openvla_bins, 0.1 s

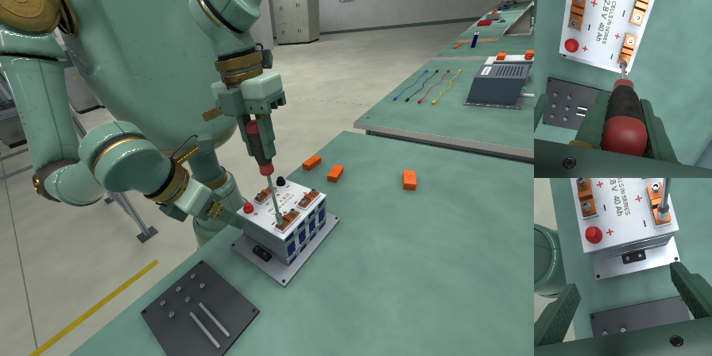R -89 66 468, 47 45 76, 72 30 -62, 94. L -11 -50 420, 21 83 51, 76 19 -62, 29. Base. Camera 504, -15 -81 -57

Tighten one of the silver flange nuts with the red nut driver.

128 128 128 128 128 128 218 128 128 128 120 94 107 46 128 128 128
